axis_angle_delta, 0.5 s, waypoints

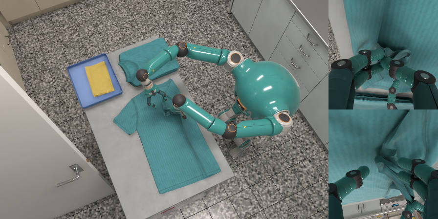R 600 -243 82, -18 50 -85, -98 -5 17, 42, tips 0 -30 145, 12 30 146, -12 30 146. L 539 -134 127, -8 -17 -98, 100 -6 -7, 0, tips 0 4 142, 12 -6 145, -12 -6 144. Base. Camera 936 476 1794, -18 -36 -92, -88 47 -1

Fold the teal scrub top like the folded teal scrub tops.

right position: 1.2 3.6 -1.5; rotation: 0.02 0.89 0.46 6.5; gripper: 3.2; thumb: 0.0 0.7 -0.1; index: 0.0 -0.7 0.0; middle: 0.0 -0.7 0.0
left position: 0.0 0.0 0.0; thumb: 0.0 -1.0 -0.5; index: 0.0 0.9 -0.4; middle: 0.0 0.7 -0.3
